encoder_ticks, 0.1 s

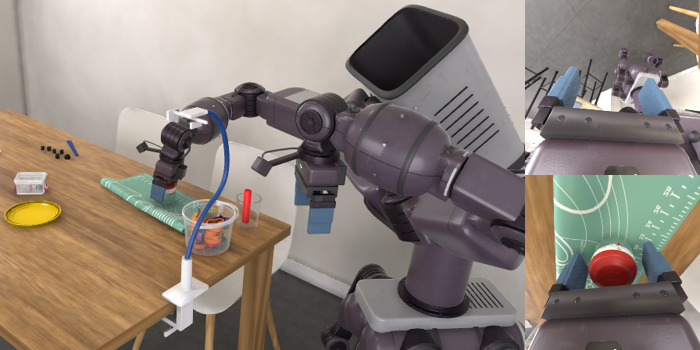R joints 114 83 -70 107 -103 80 -104, 781 -291 38, 20 -8 -98, -38 -93 0, 86. L joints 103 129 -26 129 -50 99 -137, 521 360 306, -1 1 -100, 0 -100 -1, 94. Torso joints 21. Camera 770 1186 741, -17 -90 -40, -99 15 8
3347,2994,1257,3268,872,2960,863,86,3222,3513,1753,3518,1478,3177,494,94,21

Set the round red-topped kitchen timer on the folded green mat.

3378,3006,1280,3275,905,3005,854,86,3222,3513,1753,3518,1478,3177,494,94,21
